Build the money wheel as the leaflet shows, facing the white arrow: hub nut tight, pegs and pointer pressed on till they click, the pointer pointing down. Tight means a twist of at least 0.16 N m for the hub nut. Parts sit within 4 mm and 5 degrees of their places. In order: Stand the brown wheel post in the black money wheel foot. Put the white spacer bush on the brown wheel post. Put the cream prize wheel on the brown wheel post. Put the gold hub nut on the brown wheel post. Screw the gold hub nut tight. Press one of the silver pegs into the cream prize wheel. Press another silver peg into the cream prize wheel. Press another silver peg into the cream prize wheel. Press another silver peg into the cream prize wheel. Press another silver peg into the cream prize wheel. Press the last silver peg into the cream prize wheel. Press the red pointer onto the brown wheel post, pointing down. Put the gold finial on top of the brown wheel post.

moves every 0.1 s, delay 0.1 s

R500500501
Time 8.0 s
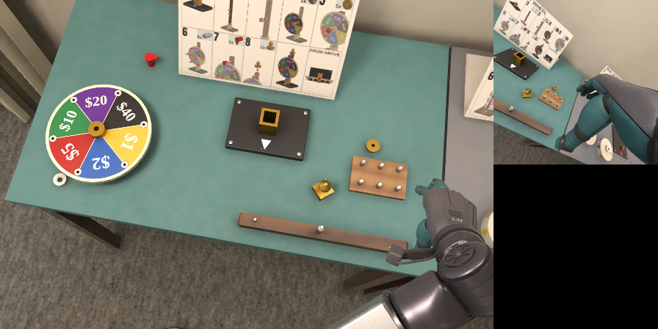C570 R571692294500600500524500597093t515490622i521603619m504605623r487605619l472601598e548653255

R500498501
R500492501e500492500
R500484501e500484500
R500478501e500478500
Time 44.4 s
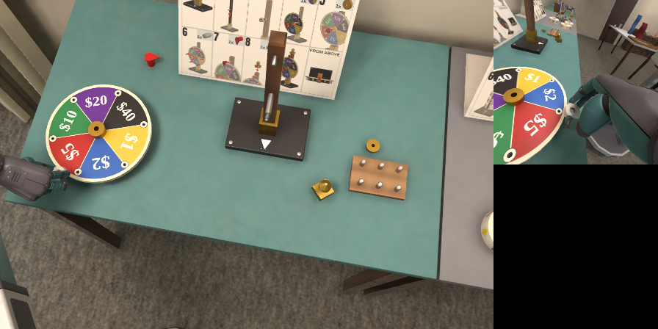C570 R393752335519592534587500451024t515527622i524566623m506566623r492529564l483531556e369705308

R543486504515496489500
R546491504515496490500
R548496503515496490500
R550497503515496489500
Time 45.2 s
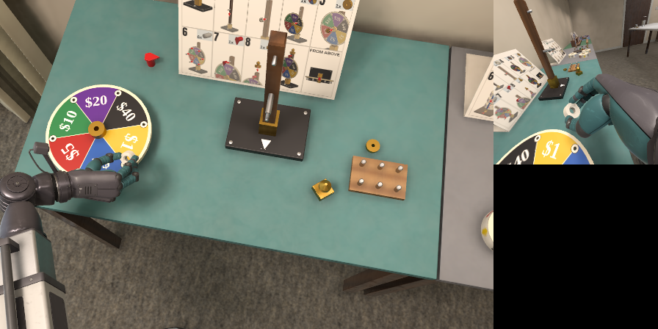C570 R435743339536559572592493461024t515527622i525566623m506566623r492529564l483531556e397712289

R550492503515495490500
R550491501515495491500
R550490500515495491500
R552490499515495491500
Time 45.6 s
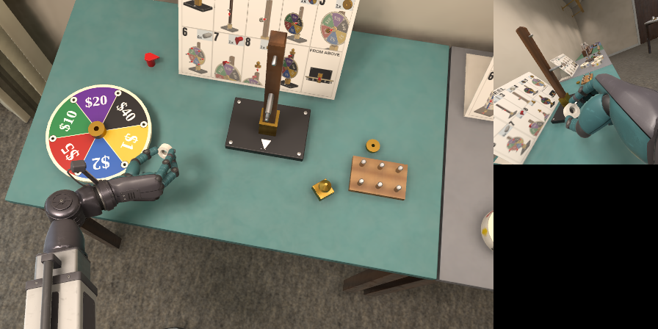C570 R456738341536536586593488466024t515527622i525566623m506566623r492529564l483531556e414719283

R553489498515495491500
R553487499515494492500
R553487501514494492500i497489497
R553488503513494492500
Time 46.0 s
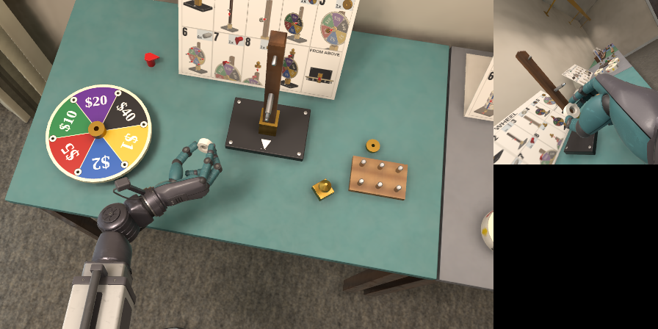C570 R479731341531511594594483471024t515527622i524566623m506566623r492529564l483531556e434725278

R552490506512494492500
R550489510512493493500
R545488513511493494500
R536491512508494495500
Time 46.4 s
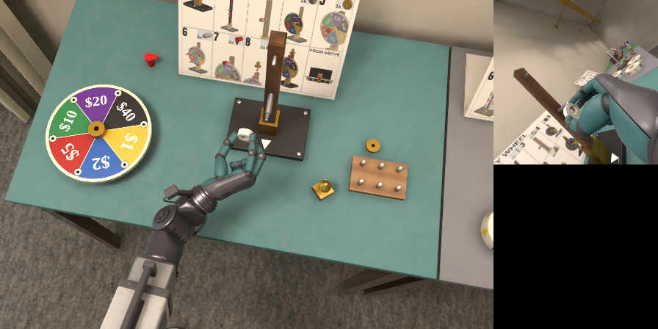C570 R500725345521491597595477478024t515527622i523567623m506566623r492529564l483531556e456730279

R526494508506496496500
R514498504
hold
hold
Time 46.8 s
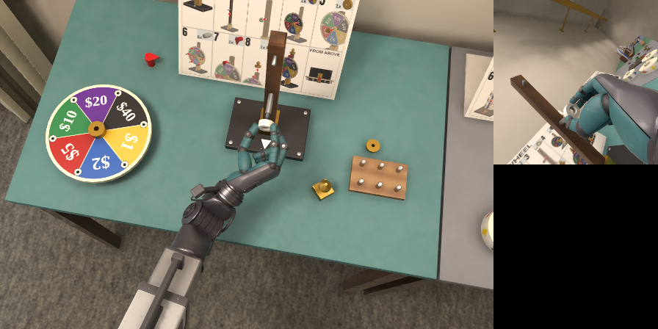C570 R508722348515483597595474481024t515527622i523567623m506566623r492529564l483531556e468732283

hold
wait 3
R500501502
R500501503498500500500
R500502504497501501500t501518495i499489498m500492497
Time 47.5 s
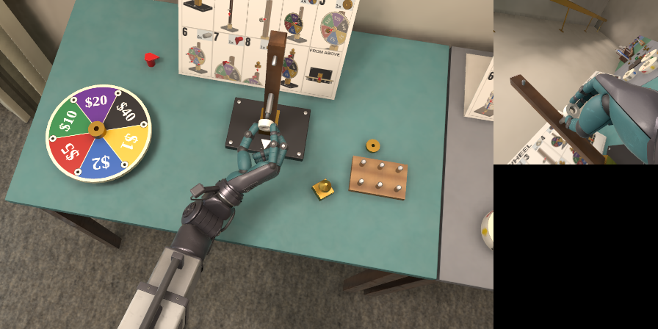C570 R508723348515484597595474481024t515527622i523566623m506566623r492529564l483531556e468732283

R500501505498501501500
R501500505499500500500
R502501505
R502501506
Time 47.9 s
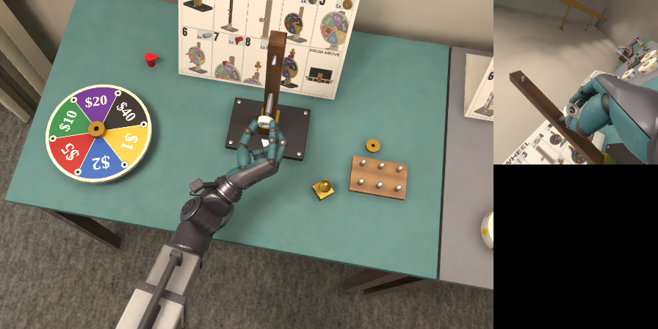C570 R508723350516486598595474481024t515527622i524566623m506566623r492529564l483531556e467731284

R502500507
R502500506
R501501506
R501500506
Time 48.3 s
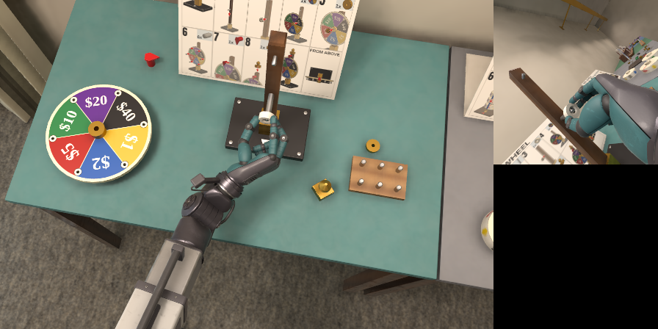C570 R509723353516486598595474481024t515527622i524566623m506566623r492529564l483531556e468732287

R502500505
R502500505
R502501506
R501501506
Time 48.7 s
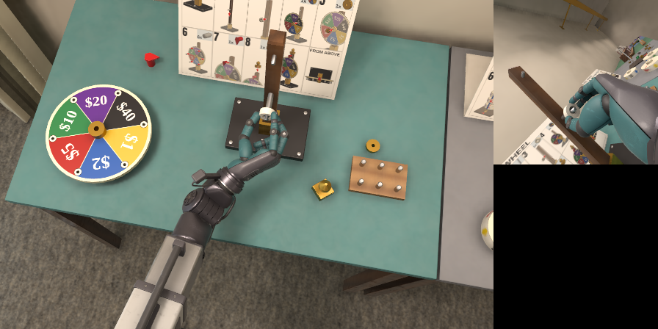C570 R509723355516486598595474481024t515527622i524566623m506566623r492529564l483531556e469732289

R501500506
R502499506
R502499506
R502500506
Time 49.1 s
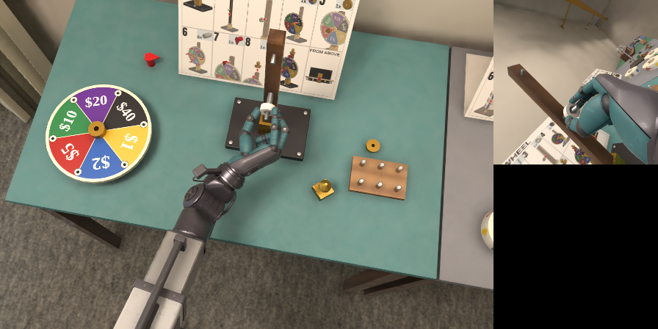C570 R509723357516486598595474481024t515527622i524566623m506566623r492529564l483531556e469732291

R501500505
R501500505
R502500506
R503500506
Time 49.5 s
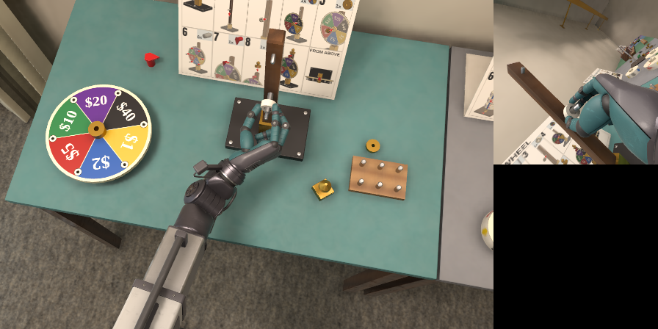C570 R510723359516486598595474481024t515527622i524566623m506566623r492529564l483531556e469732293

R502500506
R502500506
R502500506
R501500506
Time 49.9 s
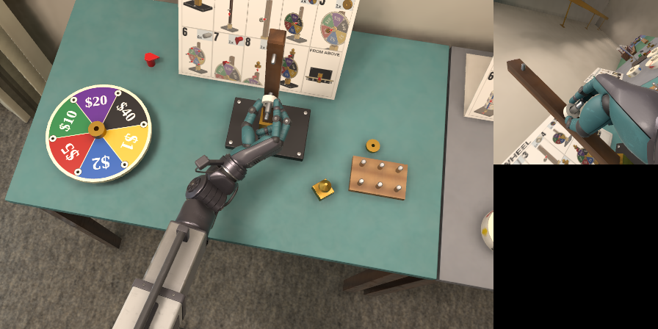C570 R511723362516486598595474481024t515527622i524566623m506566623r492529564l483531556e470732296

R501501506
R501501506
R502500505
R502500504
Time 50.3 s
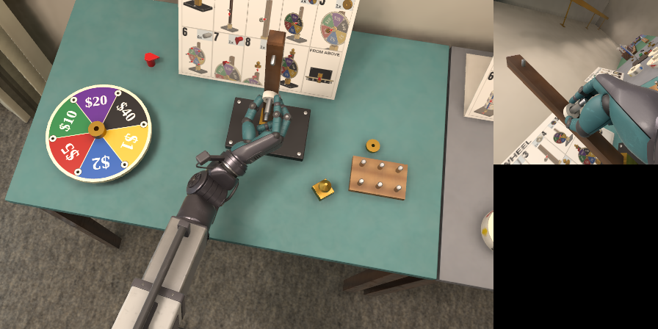C570 R511723364516486598595474481024t515527622i524566623m506566623r492529564l483531556e470732298

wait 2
Rt501513496i498492498m500494498r500500499
R500501501t500504499i500498499m500498499l501500500
Rt500499500i500501500m500501500r499500500l500500499
Rr499500500l499500500
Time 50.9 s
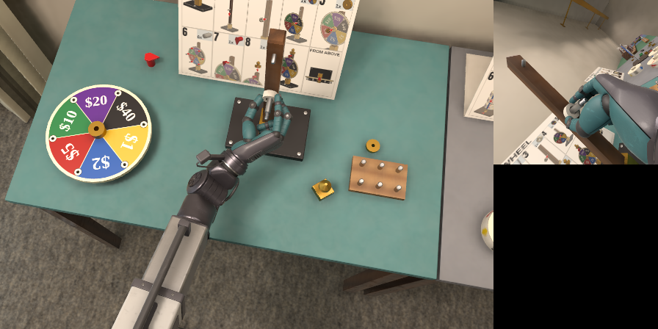C570 R511723365516486598595474481026t515527622i524567623m506567623r492529564l483531556e471732299

Rt500499500i500501500m500501500r501500500l500500501
Rt500499500m500501500r501500500
Rt500497500i500503500m500503500l501500500
Rt500494500i499508500m500507500r499500503l500499504
Rt500492500i499510500m500509500r499501506l500500508
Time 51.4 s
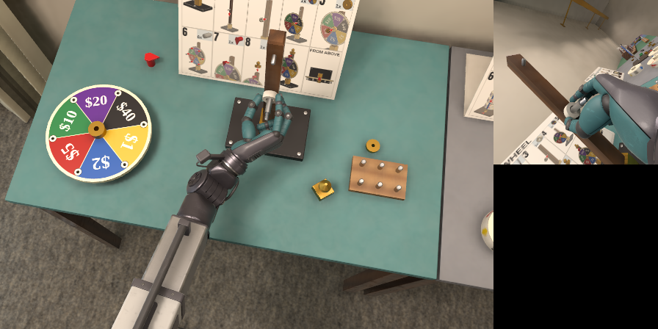C570 R511723365516486598595474481032t515524622i524570623m506570623r492529565l483531556e471732299

Ri500507500l500500506
Ri500502500r500503506l500501508
R501500500r500502505l500501505
R499501490r500501503l500501504
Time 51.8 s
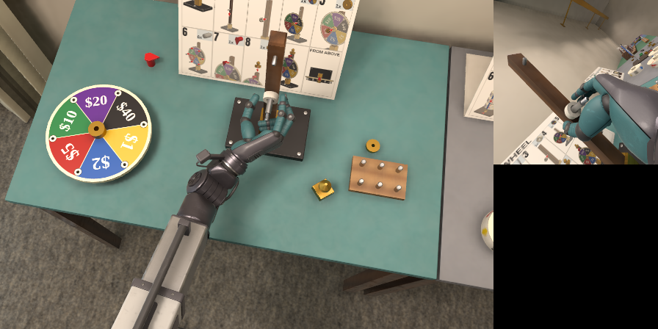C570 R511723365516486598595474481046t515517622i524578623m506578623r492531573l482531565e471732299

R497503478r500500502l500501502
R493504465498501500500t500496500i500504500m500504500r500500502l500501502
R489504457496501500500t500495500i500506500m500506500l500501502
R483505465491501499500r500500502
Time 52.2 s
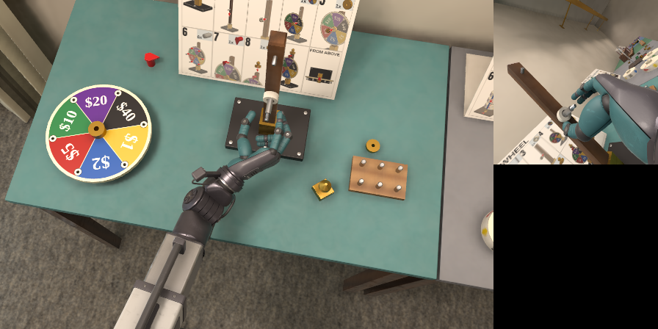C570 R508725353517489598594473481051t515515622i524580623m506580623r492531577l482532568e468732290

R477506481486502499500l500500502
R470508494482501499500
R464509501481500498500
R459509506482499498500
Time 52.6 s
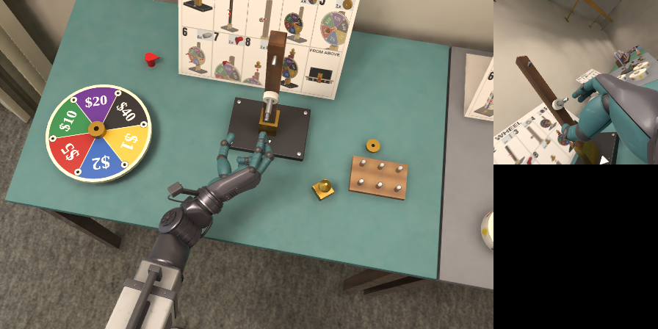C570 R497728345518510598594468486057t515512622i524584623m506584623r492531578l482532570e459728277

R456510510482498498500
R456510513481497497500
R455510515481496497500
R455509516482495498500
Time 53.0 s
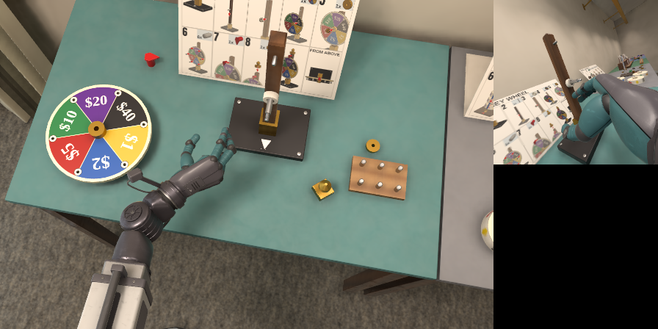C570 R477734349517536592592461498057t515512622i524584623m506584623r492531578l482532570e444722278

R455508517482495498500
R457509516482495497500
R460509515482495498500
R460507513481495499500
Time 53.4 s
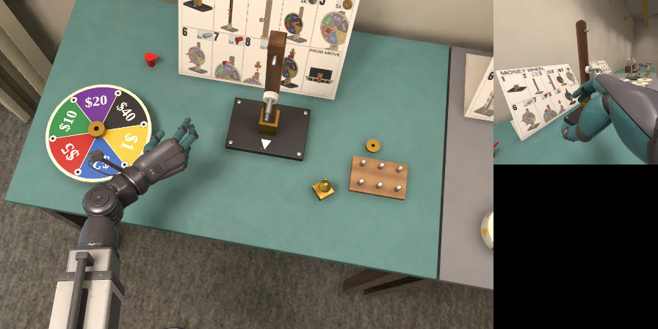C570 R457738355513558580590459515057t515512622i524584623m506584623r492531578l482532570e430717284

R460505512481495499500
R460505511482495499500
R461504511482495500500
R463503511482494501500
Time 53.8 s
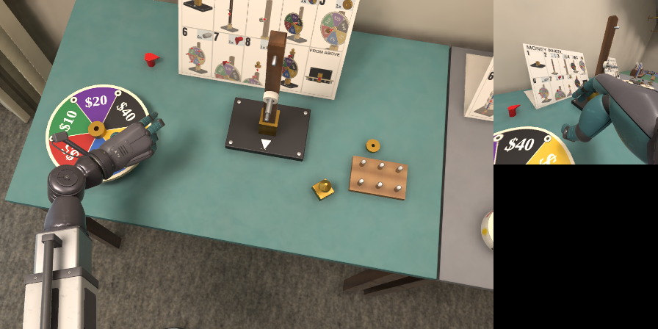C570 R438742359510578562588464531057t515512622i524584623m506584623r492531578l482532570e417711292

R465504512482494501500
R468504511482494501500
R469506510482494501500
R472507509482494501500
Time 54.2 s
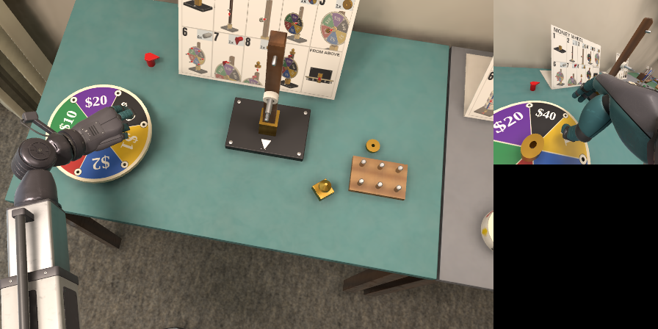C570 R422744363505592539585475547057t515512622i524584623m506584623r492531578l482532570e405704302

R475508508482494501500
R479509507483494502500
R484511507484494502500
R489511506486495502500
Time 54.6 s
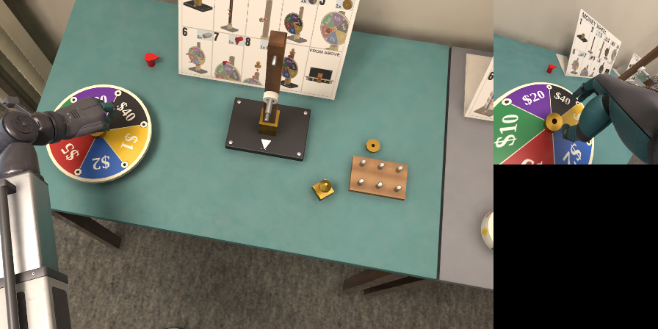C570 R411748365502599513580491559057t515512622i524584623m506584623r492531578l482532570e398700314

R492509505490496501500
R496505503494498501500
hold
R502500500500500500500
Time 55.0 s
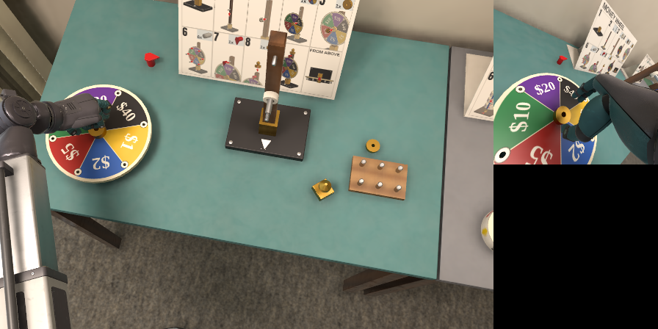C570 R407752366500600500577500564057t515512622i524584623m506584623r492531578l482532570e395700321

hold
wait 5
R502500501
hold
hold
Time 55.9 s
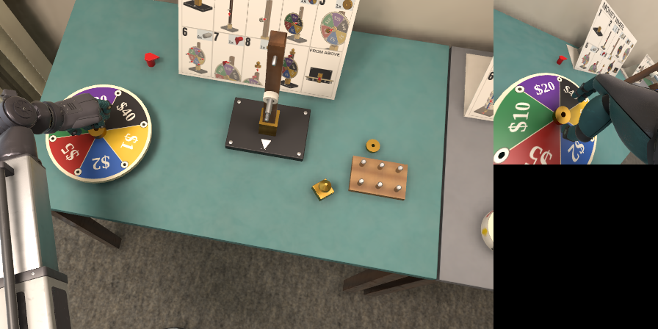C570 R407752366500600500577499564057t515512622i524584623m506584623r492531578l482532570e395700322

R501508501
R501516501t500502500i500501500m500498500
R501519501t500506500i500497500m500495500
R500519501t500509500i500493500m500492500
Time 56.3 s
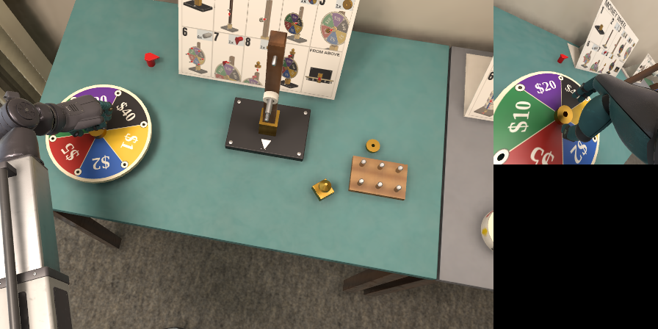C570 R408755366500600500577500564057t515512622i524584623m506584623r492531578l482532570e395703322

R500517501t500510500i500491500m500490500
R500513501i500491500m500489500
R501506501t500501500i500492500m500489500
Rt500492500i500491500
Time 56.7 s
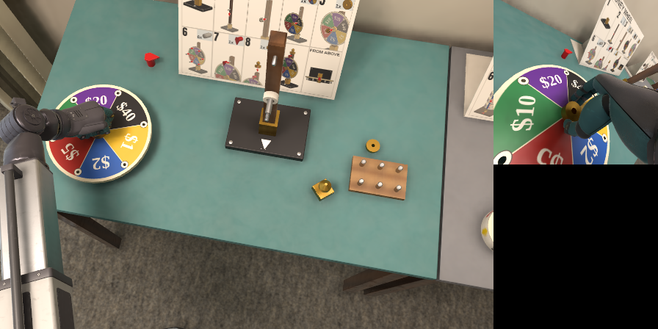C570 R407763366500600500577499564038t515521622i524575623m506572623r492531578l482532570e395710322

Ri500490500m500501500
Ri500492499
Rt501508499m500495499r500500499
Rt502522496i498490498m500488497r500499496l501499498
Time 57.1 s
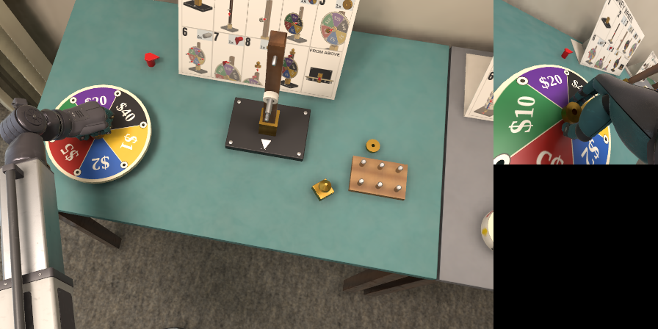C570 R407763367500600501577499564040t515514622i524566623m506571623r492531578l482532570e395710322

Rt503531491i498486496m500483494l502499496
R501500500t502523494i498487497m500489496r500499496
Rt501521495i498488497r500499496l502500496
Rt501522494i498487497r500499496l501499496
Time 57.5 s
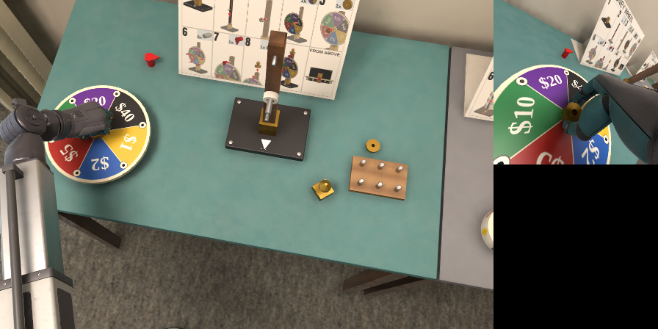C570 R407763366500600500577499564032t516519622i524565623m506566623r492530575l483531566e395710322

Rt501521494i498488497r500499496l501499496
Rr500499496l501499496
Rr500499496l501500497
Rr500499496l500500497
Rr500499496
hold
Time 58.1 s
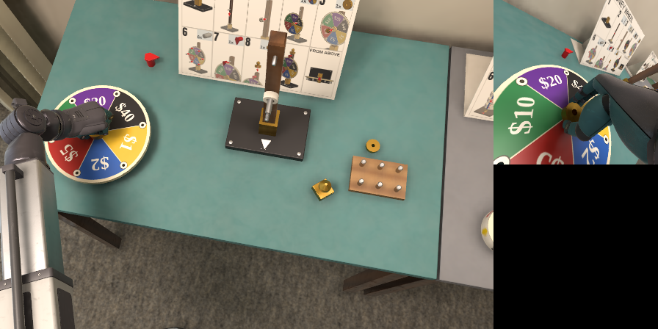C570 R407763367500600500577499564032t516519622i524565623m506566623r492528568l483530559e395710322

R501498500r500500497l500501499
R502489500
R504478498t500522494
R507468491t501525493i498486496m499487495r500501498
R511464482t502528491i498485495m499486494l501500500
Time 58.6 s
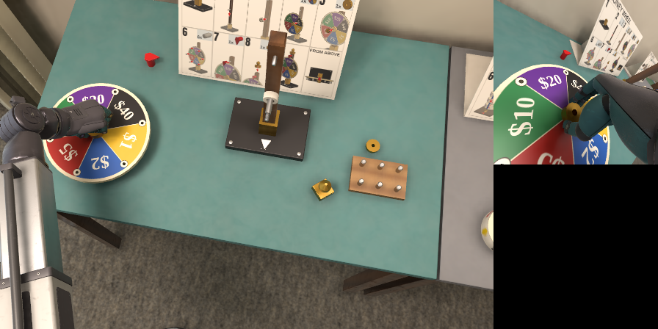C570 R408759366500600500577500563032t515519622i524565623m506566623r492528565l483531557e396706322

R519477471500501500500t503529490i498484495m499485493r499501498
R526494462500503500500
R528499459500504500500
R528499459500503500500
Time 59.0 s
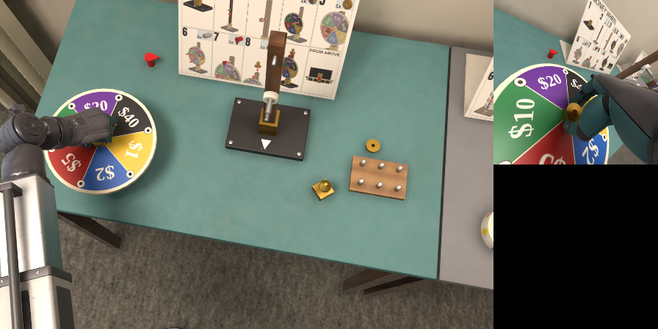C570 R416750354500600501578499562031t514519622i524564623m505566623r492529564l483531557e402699310

R528499459499503500500
R527500460499503500500
R521500467499503500500
R514500476
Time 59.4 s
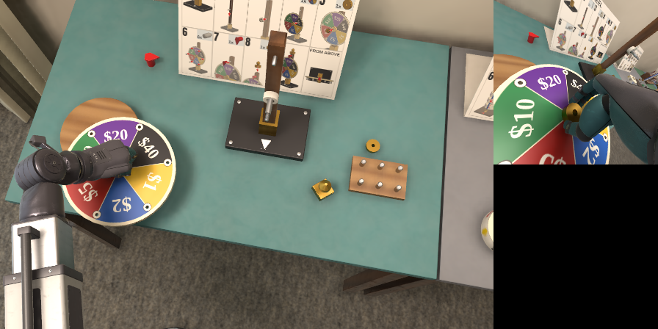C570 R428750336500600501581500558031t514519622i524564623m505566623r492529564l483531557e413699292

R508500488
R503500497500501500500
R501499501
hold
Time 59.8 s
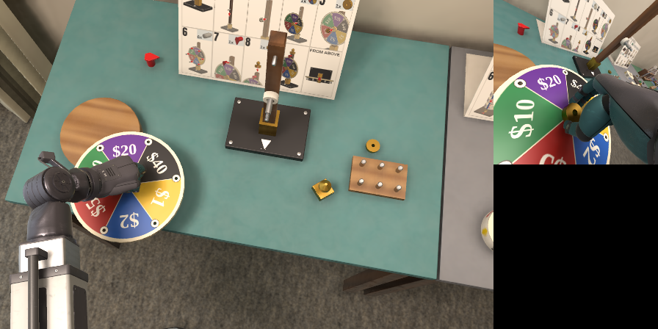C570 R431751329500600501582500557031t514519622i524564623m505566623r492529564l483531557e415699286

hold
Rt504530491 B500496502
B499489504
B498480507
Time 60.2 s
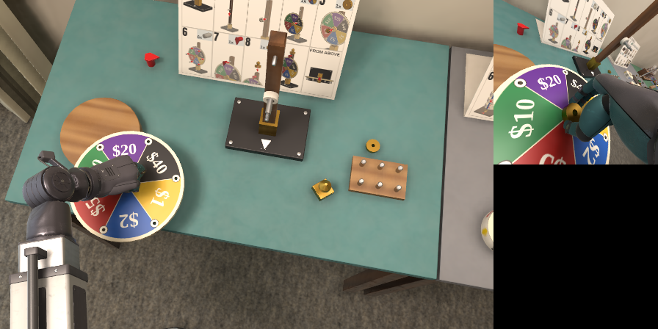C570 R431751329500600501582499557031t514519622i524564623m505566623r492529564l483531557e416699286

B498472511
B498466513
B497459516
B497452518
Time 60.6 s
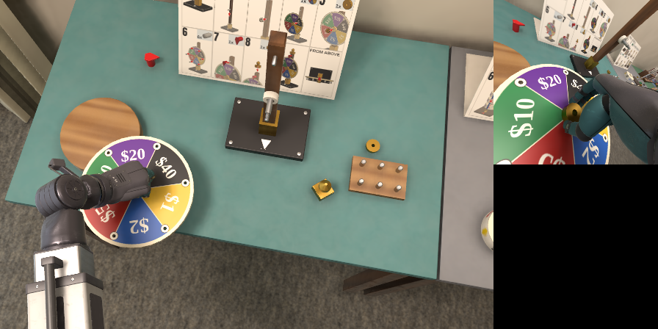C570 R439751325500600501580500559031t514519622i524564623m505566622r492529564l483531557e427699280

B497446521
B497442523
B496437524
B496435525
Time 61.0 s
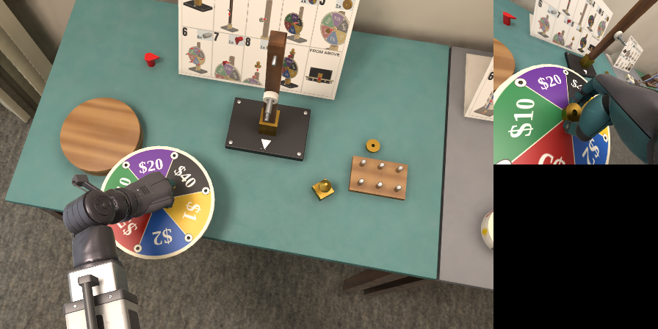C570 R451751319500600501577500564031t514519622i524564623m505566622r492529564l483531557e439699274

B496432526
B496431526
B496430527
B496431527
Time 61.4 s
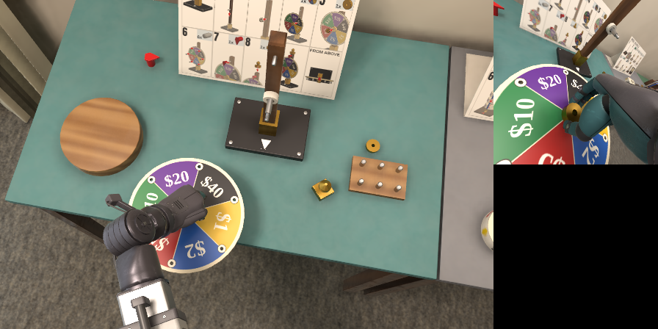C570 R468751312500600501572500570031t514519622i524564623m505566622r492529564l483531557e459699266

B496433526
B497435525
B497438523
B496444521
